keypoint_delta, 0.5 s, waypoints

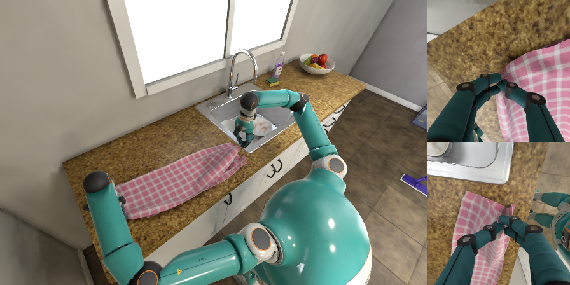R 163 684 626, 1 100 -2, 76 -2 -65, 0, tips 0 -2 145, 12 8 147, -12 16 147. L -311 749 284, 1 100 -3, -21 3 98, 0, tips 0 7 145, 12 -4 146, -12 -3 146. Camera 1722, 4 74 67, 100 -5 0

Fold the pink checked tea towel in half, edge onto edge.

R502465512462490537461499537t500499501i500498499m500490500 L510440498450490540456499533t500473483i500522487m500521487
